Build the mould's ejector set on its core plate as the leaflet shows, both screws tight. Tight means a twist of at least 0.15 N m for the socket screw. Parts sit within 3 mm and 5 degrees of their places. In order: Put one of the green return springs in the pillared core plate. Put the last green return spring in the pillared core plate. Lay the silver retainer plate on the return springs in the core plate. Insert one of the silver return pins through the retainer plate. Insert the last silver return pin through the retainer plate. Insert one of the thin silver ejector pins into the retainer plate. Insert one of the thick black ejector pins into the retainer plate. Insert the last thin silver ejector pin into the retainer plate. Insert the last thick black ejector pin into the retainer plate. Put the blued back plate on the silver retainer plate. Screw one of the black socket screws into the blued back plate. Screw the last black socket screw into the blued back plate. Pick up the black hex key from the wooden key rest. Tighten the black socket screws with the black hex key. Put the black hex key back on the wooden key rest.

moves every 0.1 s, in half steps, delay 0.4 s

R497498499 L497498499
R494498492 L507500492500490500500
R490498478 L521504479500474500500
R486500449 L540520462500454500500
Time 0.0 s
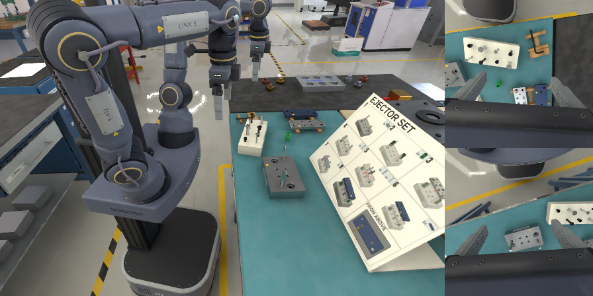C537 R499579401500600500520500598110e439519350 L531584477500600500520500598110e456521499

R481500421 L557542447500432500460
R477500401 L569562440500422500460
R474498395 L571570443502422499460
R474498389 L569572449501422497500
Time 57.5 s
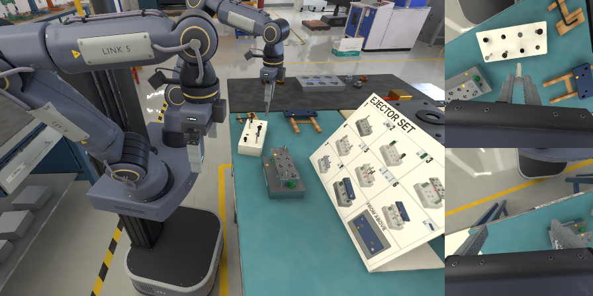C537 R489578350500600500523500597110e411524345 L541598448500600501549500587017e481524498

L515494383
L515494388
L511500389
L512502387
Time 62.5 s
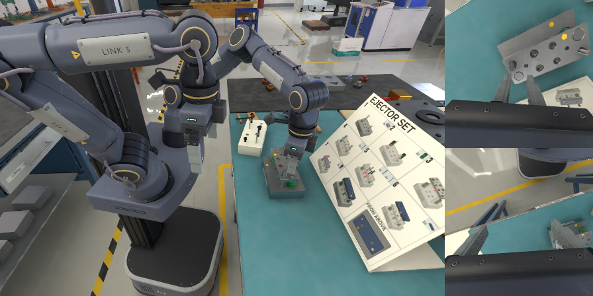C537 R489578350500600500522500597110e411524345 L549618379500600500548500588026e517548449

L464496604
L463496603
L460496606
L461496602
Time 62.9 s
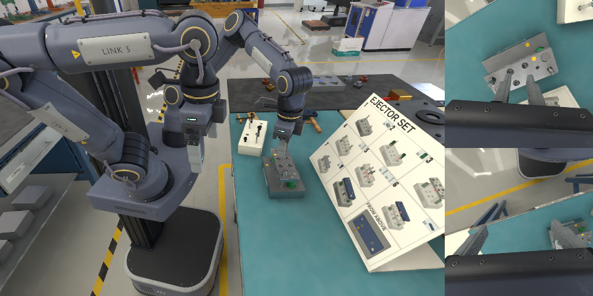C537 R489578350500600500522500597110e411524345 L544615396501600500548500588026e513540463

L462500594
L466506579
L478512552
L486512528
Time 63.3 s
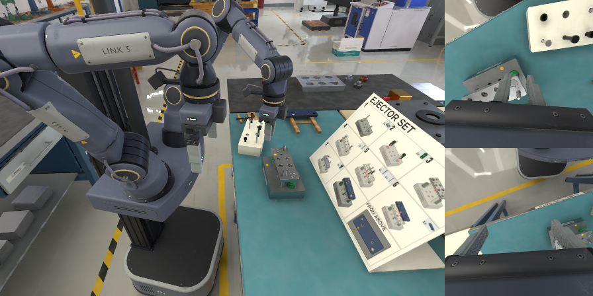C537 R489578350500600500522500597110e411524345 L536615417501600500548500588026e503531481

L494508511
hold
hold
hold
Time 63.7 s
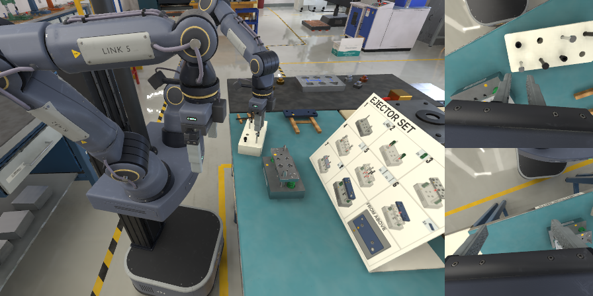C537 R489578350500600500523500597110e411523345 L530617431500600500548500588026e492527491

hold
hold
hold
L499500498
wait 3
L492510506
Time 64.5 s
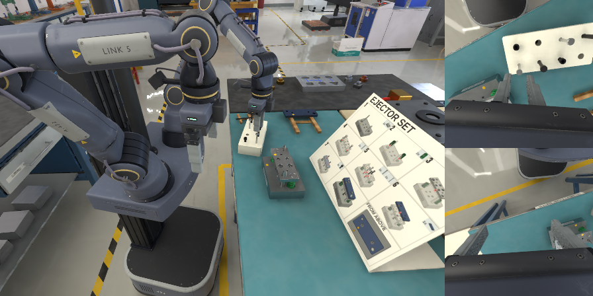C537 R489578350500600500522500597110e411523345 L530617432500600500548500588026e492527492

L489524509
L492532510
L494532505
L496520502
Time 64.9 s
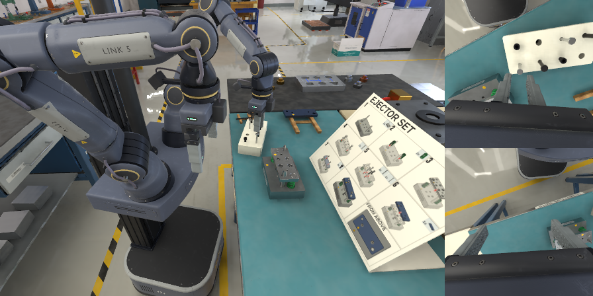C537 R489578350500600500522500597110e411523345 L530618432500600500548500588026e492527492

hold
hold
L498498501500500500474
hold
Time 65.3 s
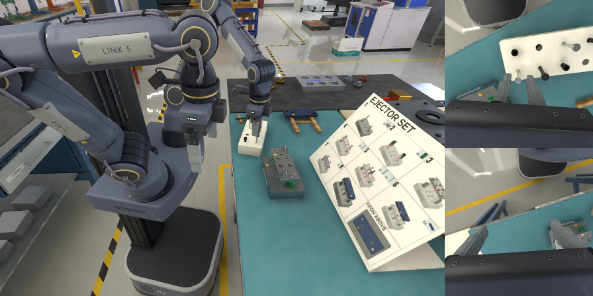C537 R489578350500600500522500597110e411523345 L529624433500600500548500588026e493527492

hold
hold
hold
hold
hold
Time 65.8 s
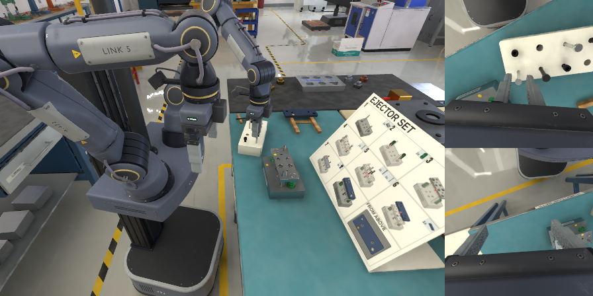C537 R489578350500600500522500597110e411523345 L529624433500600500548500588017e494528491

hold
L496480502
L498458501
L498424496e471490513
L502402490
L510402469
L522420446
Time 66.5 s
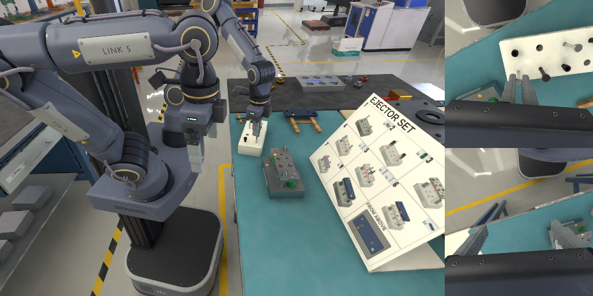C537 R489578350500600500522500597110e411523345 L529623433500600500548500588010e493527492

L532454422
L540478405
L538496395
L534500397
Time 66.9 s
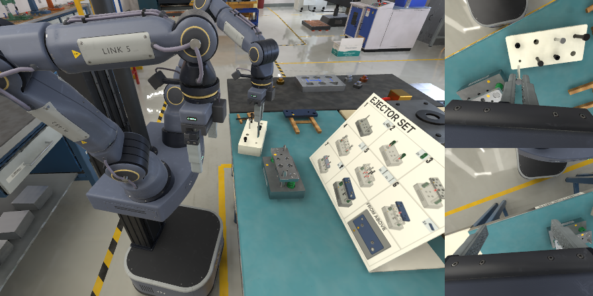C537 R489578350500600500522500597110e411524345 L530606430500600500548500588010e488525493

L527502415
L519506441
L511514471
L504518489
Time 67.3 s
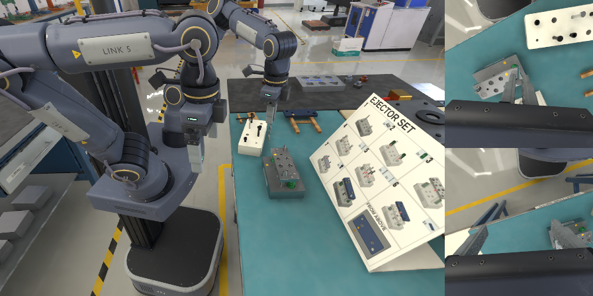C537 R489578350500600500522500597110e411524345 L538599412499600501548500588010e501530480

L500512500
hold
L498500501
hold
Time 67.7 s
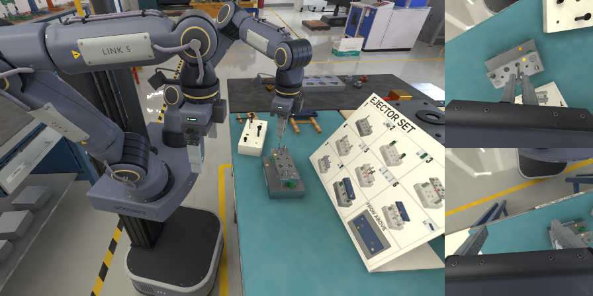C537 R489578350500600500522500597110e411524345 L542601398500600501548499588010e508535468

L498500501
L499502503
L501506502
L500508500
L498506501
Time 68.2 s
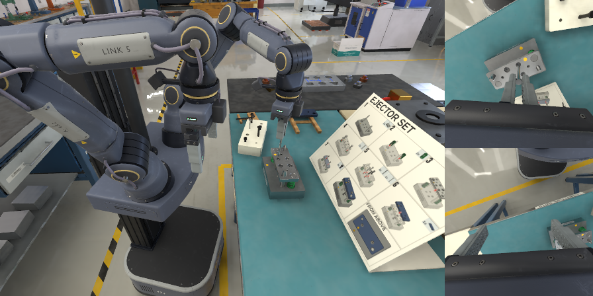C537 R489578350500600500523500597110e411524345 L542603398500600500548500588010e508535468

hold
L499500503
hold
hold
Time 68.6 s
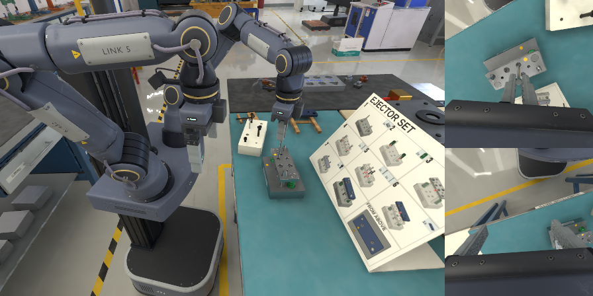C537 R489578350500600500523500597110e411524345 L543604398500600500548500588010e509535468

L498504501
L498510501
L498520501
L498530501e514512502
L498542501e516514501
L496552502498502501500
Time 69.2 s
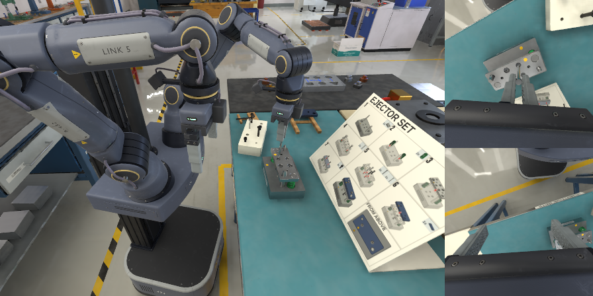C537 R489578350500600500522500597110e411524345 L543605398500600500548500588010e509535468

L497556503
L497558503
L497546503
L497532503
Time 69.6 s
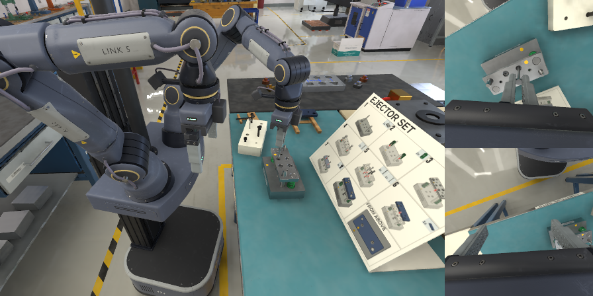C537 R489578350500600500522500597110e411524345 L543611398500600500548500588010e511537468

L496516502
hold
hold
L497500503500500500515
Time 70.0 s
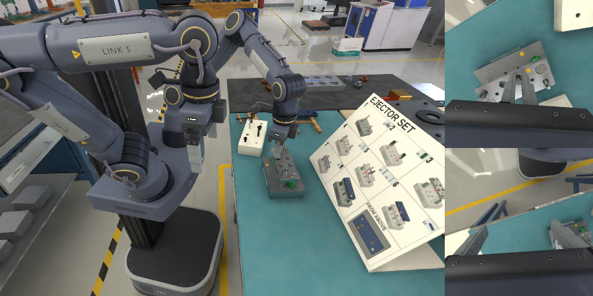C537 R489578350500600500522500597110e411524345 L542623398500600500549500587010e514540467

L497500503500500500511
hold
hold
hold
hold
